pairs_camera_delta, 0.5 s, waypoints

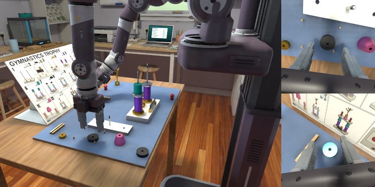R -259 -17 1020, -64 77 1, -43 -37 83, 54. L -177 117 736, 1 91 40, 94 13 -31, 60. Base. Camera 471, 0 -92 -40

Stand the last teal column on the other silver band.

R: position x=+0 y=+0 z=+0 | L: position x=+0 y=+16 z=+8 rotation rx=-0.1 ry=-0.2 rz=+0.5 | base forward=+0 left=+0 turn_left=+0.0
